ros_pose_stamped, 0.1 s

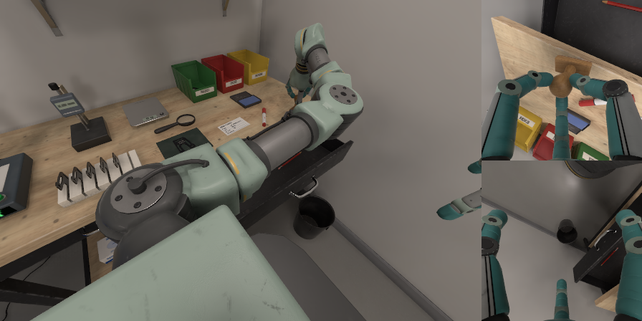R 447 -50 391, 0 0 -100, 0 100 0, 142, tips 0 -82 147, 71 41 147, -71 41 147. L 664 491 265, 35 23 -91, -61 -67 -41, 25, tips 0 20 146, 19 -10 146, -17 -10 145. Camera 73 66 618, 39 56 -73, 82 -58 0
right_pose: {position: {x: 0.4465, y: -0.0499, z: 0.3909}, orientation: {x: -0.001, y: -1.000, z: 0.001, w: 0.001}}
right_gripper: {position: 0.1421}
right_thumb: {thumb_x: 0.0000, thumb_y: -0.0818, thumb_z: 0.1467}
right_index: {index_x: 0.0707, index_y: 0.0407, index_z: 0.1467}
right_middle: {middle_x: -0.0707, middle_y: 0.0407, middle_z: 0.1467}
left_pose: {position: {x: 0.6644, y: 0.4913, z: 0.2648}, orientation: {x: -0.907, y: 0.363, z: -0.123, w: 0.177}}
left_gripper: {position: 0.0249}
left_thumb: {thumb_x: 0.0000, thumb_y: 0.0199, thumb_z: 0.1459}
left_index: {index_x: 0.0189, index_y: -0.0105, index_z: 0.1458}
left_middle: {middle_x: -0.0171, middle_y: -0.0098, middle_z: 0.1455}

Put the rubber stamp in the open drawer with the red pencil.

right_pose: {position: {x: 0.4465, y: -0.0500, z: 0.3909}, orientation: {x: -0.001, y: -1.000, z: 0.000, w: 0.000}}
left_pose: {position: {x: 0.7071, y: 0.4295, z: 0.2631}, orientation: {x: -0.887, y: 0.409, z: -0.135, w: 0.169}}
left_gripper: {position: 0.0102}
left_thumb: {thumb_x: 0.0000, thumb_y: 0.0103, thumb_z: 0.1417}
left_index: {index_x: 0.0058, index_y: -0.0029, index_z: 0.1394}
left_middle: {middle_x: -0.0065, middle_y: -0.0037, middle_z: 0.1400}
